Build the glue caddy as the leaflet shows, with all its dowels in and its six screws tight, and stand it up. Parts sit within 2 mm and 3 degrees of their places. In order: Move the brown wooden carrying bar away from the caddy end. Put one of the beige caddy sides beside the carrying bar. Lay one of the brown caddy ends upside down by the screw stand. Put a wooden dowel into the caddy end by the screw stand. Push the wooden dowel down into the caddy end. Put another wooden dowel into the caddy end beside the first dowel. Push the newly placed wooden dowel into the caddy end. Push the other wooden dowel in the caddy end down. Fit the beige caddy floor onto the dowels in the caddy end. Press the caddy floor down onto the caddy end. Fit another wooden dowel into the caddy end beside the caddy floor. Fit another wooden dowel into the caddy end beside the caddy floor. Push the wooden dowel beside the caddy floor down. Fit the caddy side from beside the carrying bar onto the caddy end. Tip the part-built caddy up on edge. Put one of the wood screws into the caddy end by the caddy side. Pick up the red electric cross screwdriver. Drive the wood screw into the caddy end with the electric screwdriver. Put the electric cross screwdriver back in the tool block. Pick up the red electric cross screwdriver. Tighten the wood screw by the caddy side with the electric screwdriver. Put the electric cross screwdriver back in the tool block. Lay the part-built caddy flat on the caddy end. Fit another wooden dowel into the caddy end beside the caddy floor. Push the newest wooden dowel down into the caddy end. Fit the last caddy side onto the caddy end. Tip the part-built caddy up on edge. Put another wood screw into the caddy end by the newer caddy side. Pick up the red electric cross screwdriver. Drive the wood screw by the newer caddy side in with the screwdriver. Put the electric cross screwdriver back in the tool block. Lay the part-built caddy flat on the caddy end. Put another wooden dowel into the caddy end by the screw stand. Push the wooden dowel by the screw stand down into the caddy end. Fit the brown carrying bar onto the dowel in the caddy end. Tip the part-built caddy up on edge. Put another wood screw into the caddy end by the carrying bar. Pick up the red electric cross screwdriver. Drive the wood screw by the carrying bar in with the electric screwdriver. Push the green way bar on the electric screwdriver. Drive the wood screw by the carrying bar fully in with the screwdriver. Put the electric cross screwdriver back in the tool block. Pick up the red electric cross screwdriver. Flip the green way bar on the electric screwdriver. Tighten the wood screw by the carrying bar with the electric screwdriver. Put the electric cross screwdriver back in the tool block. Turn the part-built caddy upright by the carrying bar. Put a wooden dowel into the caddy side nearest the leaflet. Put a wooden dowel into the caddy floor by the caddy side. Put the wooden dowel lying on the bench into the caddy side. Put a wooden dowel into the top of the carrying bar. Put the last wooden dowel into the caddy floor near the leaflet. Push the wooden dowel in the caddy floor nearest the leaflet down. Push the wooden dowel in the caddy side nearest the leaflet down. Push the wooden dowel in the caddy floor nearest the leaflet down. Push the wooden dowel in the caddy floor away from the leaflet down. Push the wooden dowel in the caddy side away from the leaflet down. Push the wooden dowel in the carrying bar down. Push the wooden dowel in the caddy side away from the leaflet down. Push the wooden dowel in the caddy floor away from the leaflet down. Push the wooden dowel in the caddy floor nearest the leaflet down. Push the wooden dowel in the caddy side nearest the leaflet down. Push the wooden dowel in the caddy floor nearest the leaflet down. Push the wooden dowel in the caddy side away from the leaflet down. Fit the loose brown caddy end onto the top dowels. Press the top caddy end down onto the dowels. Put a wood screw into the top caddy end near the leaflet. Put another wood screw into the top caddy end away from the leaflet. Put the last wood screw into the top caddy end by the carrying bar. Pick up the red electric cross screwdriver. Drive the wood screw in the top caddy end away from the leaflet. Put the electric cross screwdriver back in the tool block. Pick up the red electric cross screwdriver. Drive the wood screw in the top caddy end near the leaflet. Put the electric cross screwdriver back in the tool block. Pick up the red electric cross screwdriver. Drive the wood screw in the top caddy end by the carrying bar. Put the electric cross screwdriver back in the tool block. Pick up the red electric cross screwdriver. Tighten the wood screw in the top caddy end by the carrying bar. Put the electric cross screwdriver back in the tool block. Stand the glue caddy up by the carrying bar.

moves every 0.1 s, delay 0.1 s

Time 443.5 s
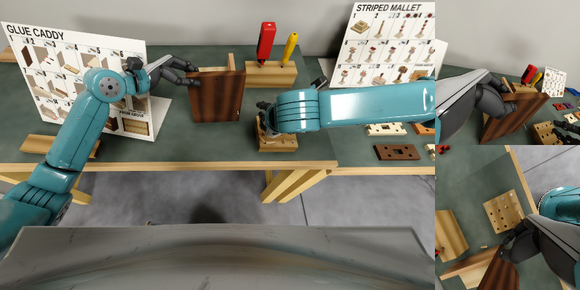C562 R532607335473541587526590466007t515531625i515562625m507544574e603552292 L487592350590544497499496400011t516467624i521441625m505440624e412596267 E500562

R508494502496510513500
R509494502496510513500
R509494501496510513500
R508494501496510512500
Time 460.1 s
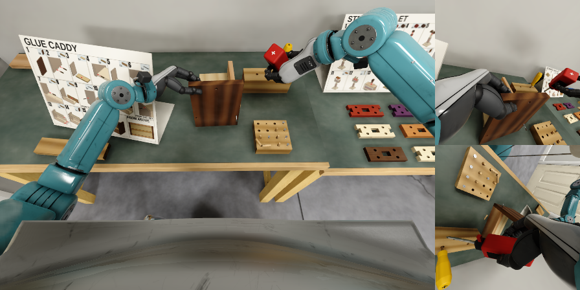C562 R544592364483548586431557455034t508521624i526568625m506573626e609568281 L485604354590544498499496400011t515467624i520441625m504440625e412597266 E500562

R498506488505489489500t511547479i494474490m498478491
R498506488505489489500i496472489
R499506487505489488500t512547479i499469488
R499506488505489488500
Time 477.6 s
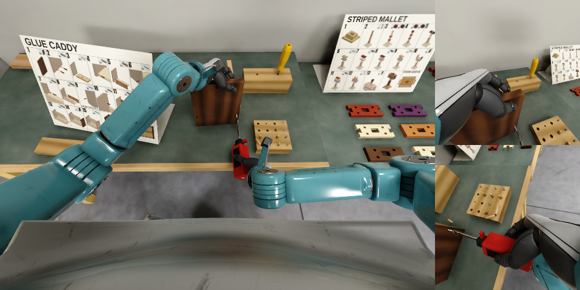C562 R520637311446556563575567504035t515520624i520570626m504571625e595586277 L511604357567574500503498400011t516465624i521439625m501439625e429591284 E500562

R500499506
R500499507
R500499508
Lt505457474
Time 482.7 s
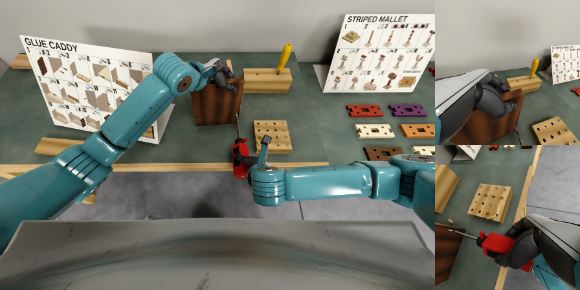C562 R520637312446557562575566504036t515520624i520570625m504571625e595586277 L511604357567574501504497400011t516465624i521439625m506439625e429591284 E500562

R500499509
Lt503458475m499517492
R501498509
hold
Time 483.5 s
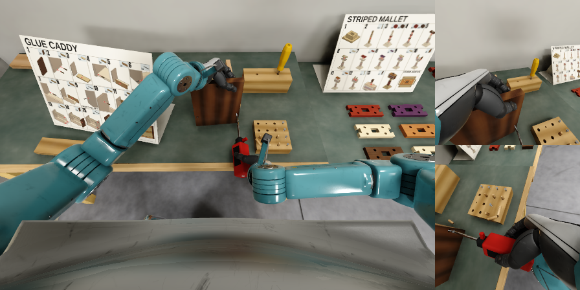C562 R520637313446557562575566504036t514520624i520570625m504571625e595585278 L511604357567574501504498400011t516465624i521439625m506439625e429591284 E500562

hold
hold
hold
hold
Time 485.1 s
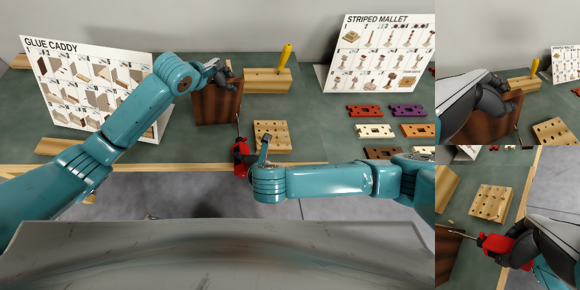C562 R520637313446557562575566504036t514520624i520570625m504571625e595585278 L511604357567574501504498400011t516465624i521439625m506439625e429591284 E500562

hold
hold
Rt509533490i500478493
hold
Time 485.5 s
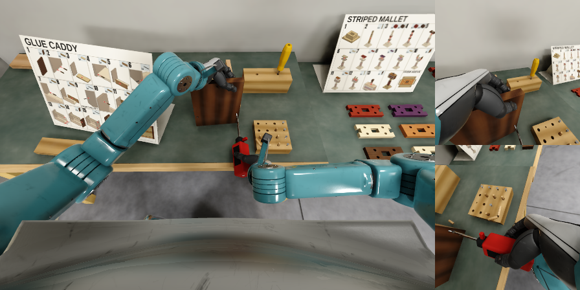C562 R520637313446557562575566504036t514520624i520570625m504571625e595585278 L511604357567574501504498400011t516465624i521439625m506439625e429591284 E500562

hold
hold
hold
hold
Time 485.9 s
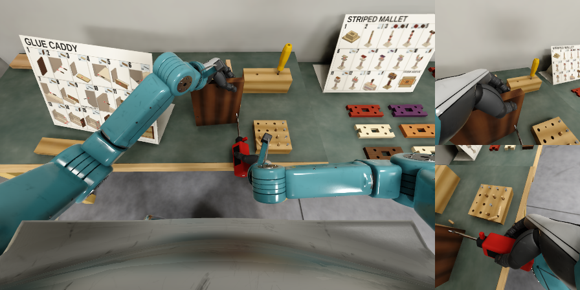C562 R520637313446557562575566504036t515520624i521570625m504571625e595585278 L511604357567574501504498400011t516465624i521439625m506439625e429591284 E500562

hold
hold
hold
hold
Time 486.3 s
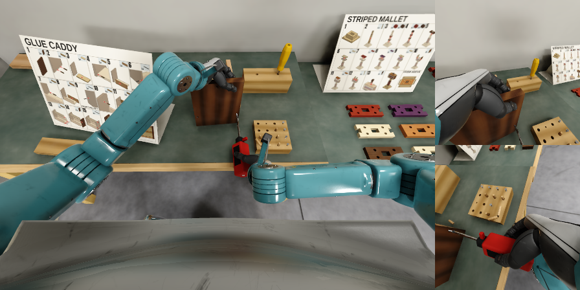C562 R520637313446557562575566504036t515520624i521570625m504571625e595585278 L511604357567574501504498400011t516465624i521439625m506439625e429591284 E500562

hold
hold
hold
hold
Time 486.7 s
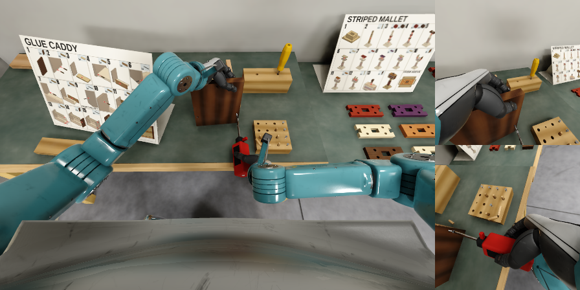C562 R520637313446557562575566504036t515520624i521570625m504571625e595585278 L511604357567574501504498400011t516465624i521439625m506439625e429591284 E500562

hold
hold
hold
hold
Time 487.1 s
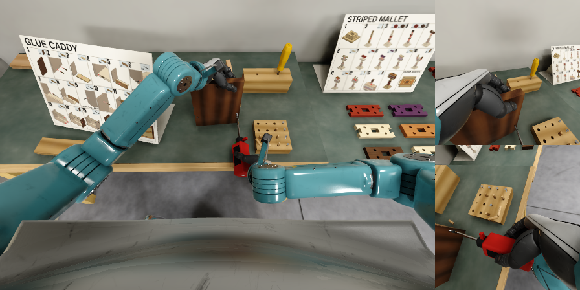C562 R520637313446557562575566504036t515520624i521570625m504571625e595585278 L511604357567574501504498400011t516465624i521439625m506439625e429591284 E500562

hold
hold
hold
Lm499518491
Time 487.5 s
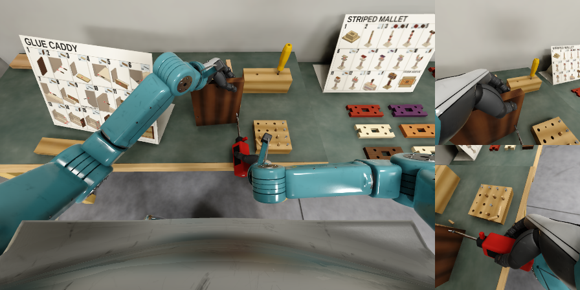C562 R520637313446557562575566504036t515520624i521570625m504571625e595585278 L511604357567574501504498400011t516465624i521439625m506439625e429591284 E500562

hold
hold
hold
hold
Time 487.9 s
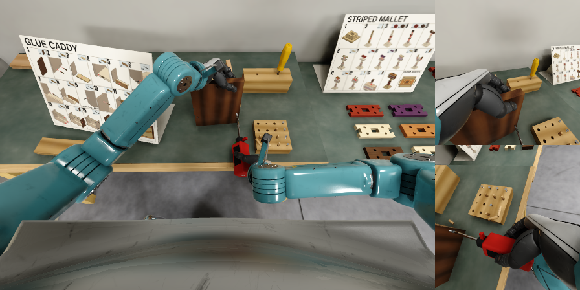C562 R520637313446557562575566504036t515520624i521570625m504571625e595585278 L511604357567574501504498400011t516465624i521439625m506439625e429591283 E500562

hold
hold
hold
hold
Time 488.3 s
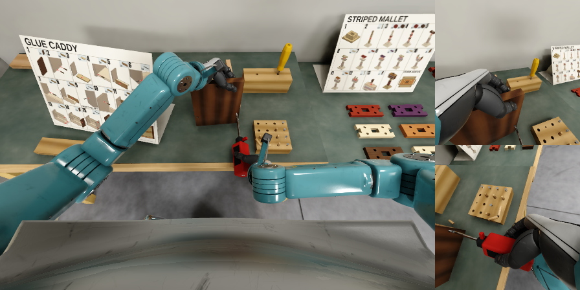C562 R520637313446557562575566504036t515520624i521570625m504571625e595585278 L511604357567574501504498400011t516465624i521439625m506439625e429591283 E500562

hold
hold
Rt510533490
hold
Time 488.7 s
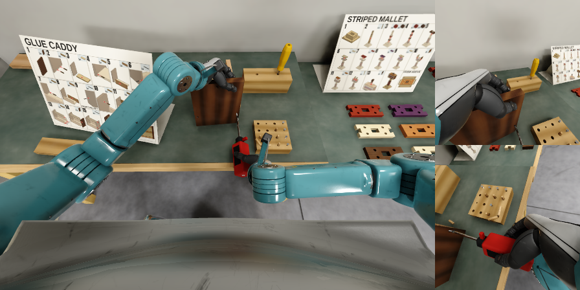C562 R520637313446557562575566504036t515520624i521570625m504571625e595585278 L511604357567574501504498400011t516465624i521439625m506439625e429591283 E500562

hold
hold
hold
hold
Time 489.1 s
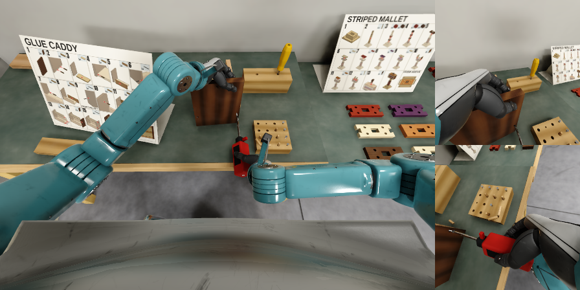C562 R520637313446557562575566504036t516519624i521570625m504571625e595585278 L511604357567574501504498400011t516465624i521439625m506439625e429591284 E500562

hold
hold
hold
hold
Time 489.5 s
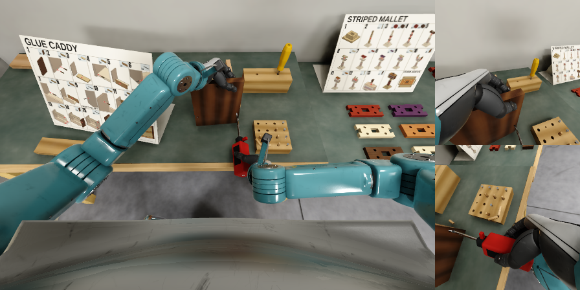C562 R520637313446557562575566504036t516519624i521570625m504571625e595585278 L511604357567574501504498400011t516465624i521439625m506439625e429591284 E500562

hold
hold
R500499506
hold
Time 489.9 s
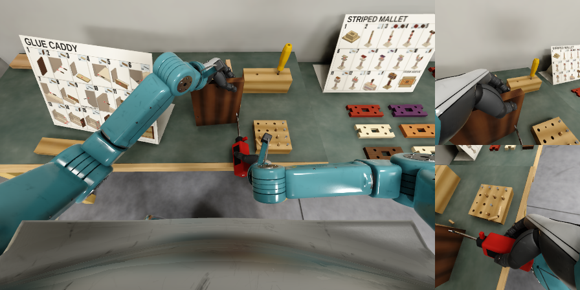C562 R520637313446557562575566504036t516519624i521570625m504571625e595585278 L511604357567574501504498400011t516465624i521439625m506439625e429591284 E500562

R501499507 L501511498
R501499507500500501500
hold
R501499508 L501512498
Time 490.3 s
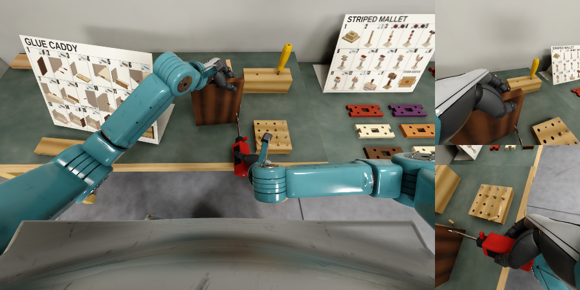C562 R520637313446557562575566504036t515519624i521570625m504571625e595585278 L511605357567574501504498400011t516465624i521439625m506439625e430591284 E500562

hold
R501499508
R500499509501500501500 Lt506457474m499517492
hold
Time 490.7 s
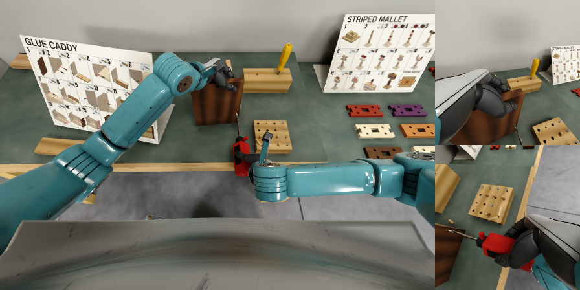C562 R521637314446557562575566504036t515519624i521570625m504571625e596585278 L511605358568574501504498400011t516465624i521439625m506439625e430591284 E500562

R500498509
R500498509
R501498509501500501500 L500512497
hold
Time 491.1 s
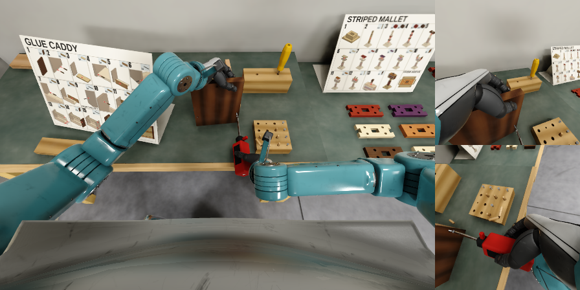C562 R521637314445557561575567505036t515519624i521570625m504571625e596584278 L511604358568574501504498400011t516465624i521438625m504439625e429591284 E500562

R500499509
hold
R500498510501500501500
hold
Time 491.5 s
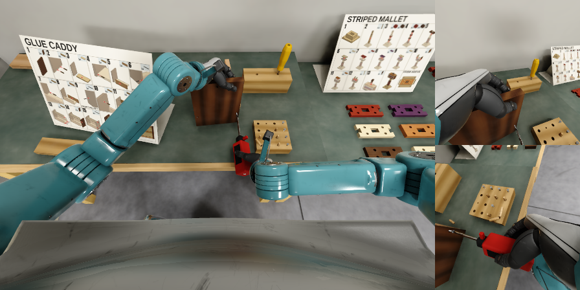C562 R521637314445557561574567505036t515519624i521570625m504571625e597584278 L511605358568574501504498400011t517465624i521438625m504439625e429591284 E500562

R500498510
hold
hold
hold
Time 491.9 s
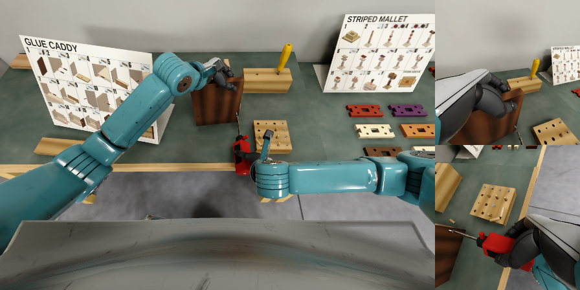C562 R521637315444557560574567506036t515519624i521570625m504571625e597584278 L511605358568574502504498400011t517464623i521438625m504438625e429591284 E500562

hold
hold
hold
hold
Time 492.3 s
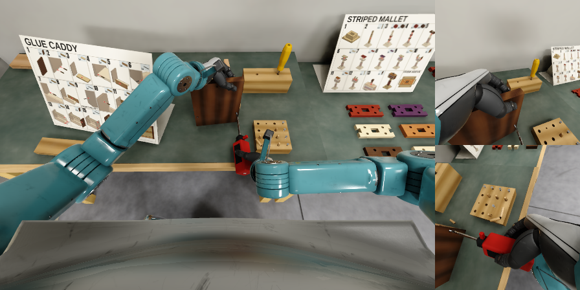C562 R521637315444557560574567506036t515519624i521570625m504571625e597584278 L511605358568574502504498400011t517464623i521438625m504438625e429591284 E500562

hold
hold
hold
hold
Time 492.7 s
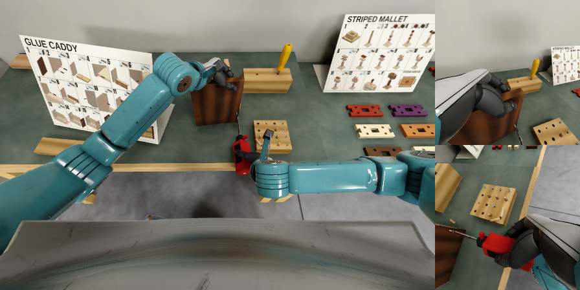C562 R521637315444557560574567506036t515519624i521570625m504571625e597584278 L511605358568574502504498400011t517464623i521438625m504438625e429591283 E500562

hold
hold
hold
hold
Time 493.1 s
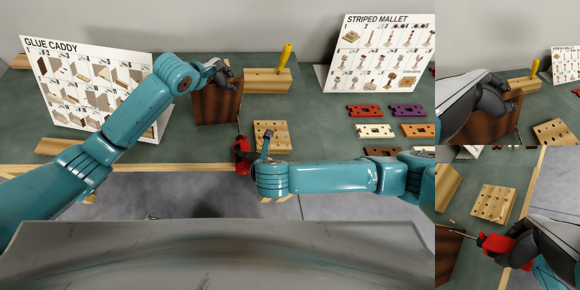C562 R521637315444557560574567506036t515519624i521570625m504571625e597584278 L511605358568574502504498400011t517464623i521438625m504438625e429591283 E500562

hold
hold
hold
hold
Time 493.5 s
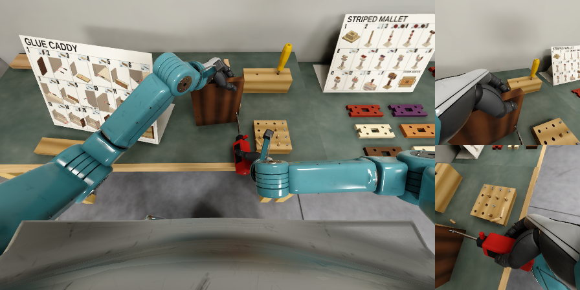C562 R521637315444557561574567506036t515519624i521570625m504571625e597584278 L511605358568574502504498400011t517464623i521438625m504438625e429591283 E500562

hold
hold
hold
hold
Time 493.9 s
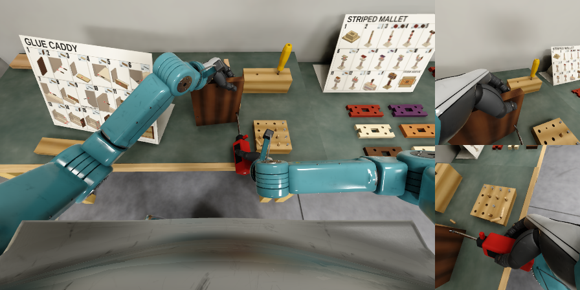C562 R521637315444557561574567506036t515519624i521570625m504571625e597584278 L511605358568574502504498400011t517464623i521438625m504438625e429591283 E500562

hold
hold
hold
hold
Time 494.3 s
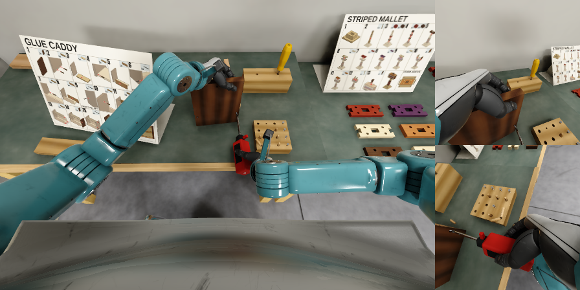C562 R521637315445557561574567506036t515519624i521570625m504571625e597584278 L511605358568574502504498400011t517464623i521438625m504438625e429591283 E500562

hold
R499499507
hold
hold
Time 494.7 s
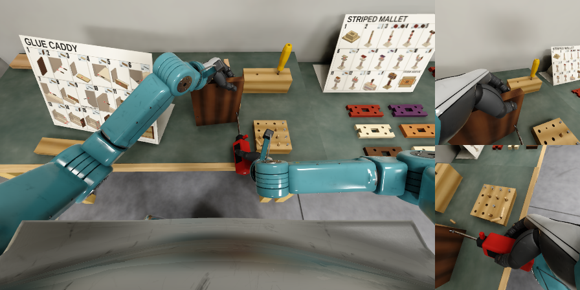C562 R521637315445557561574567506036t515519624i521570625m504571625e597584278 L511605358568574502504498400011t517464623i521438625m504438625e429591283 E500562

hold
hold
hold
hold
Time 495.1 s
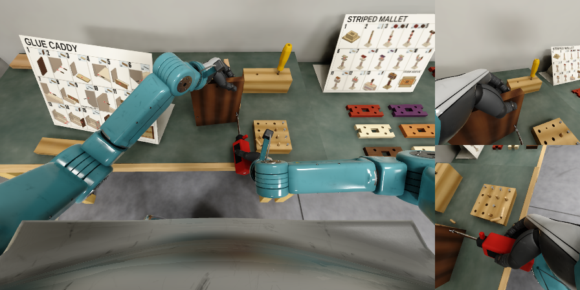C562 R521637315445557561574566506036t515519624i521570625m504571625e596584278 L511605358568574502504498400011t517464623i521438625m504438625e429591283 E500562

hold
hold
hold
Rt511533490m500490498
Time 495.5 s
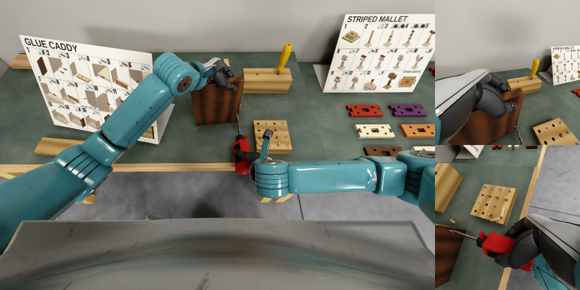C562 R521637315445557561574566506036t515519624i521570625m504571625e596584278 L511605358568574502504498400011t517464623i521438625m504438625e429591283 E500562

hold
hold
hold
hold
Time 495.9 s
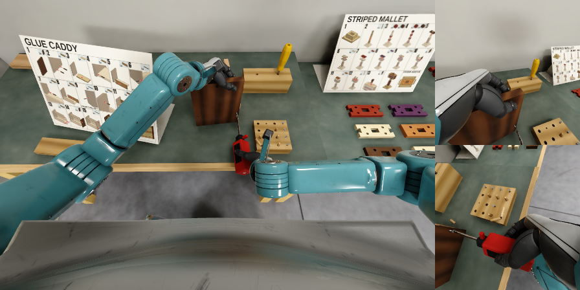C562 R521637315444557561574567506036t515519624i521570625m504571625e596584278 L511605358568574502504498400011t517464623i521438625m504438625e429591283 E500562

R500498506
R500498505
R500499504
R500499503
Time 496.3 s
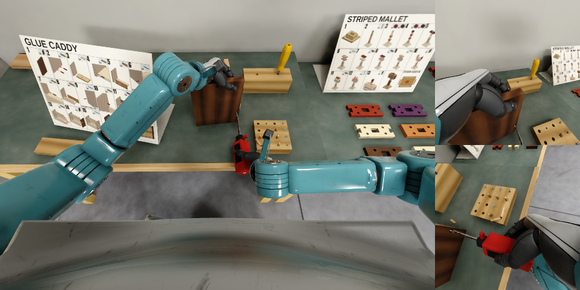C562 R521637315444557561574567506036t516519624i521570625m504570625e597584278 L511605358568574501504498400011t517464624i521438625m504438625e429591283 E500562

R500499502
R500499501
R500500500
R500500499
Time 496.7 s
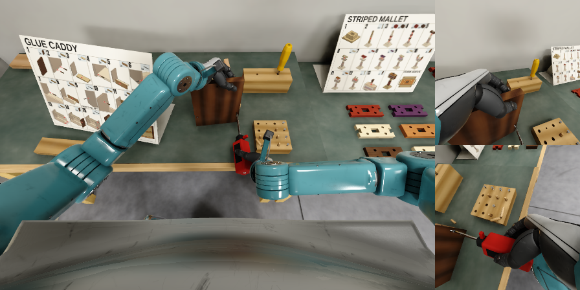C562 R521637315444556561574567506036t517519625i521570625m504570625e597584278 L511605358568574501504498400011t517464624i521438625m504439625e429591283 E500562

hold
R501500500t506533490m500491497
hold
hold
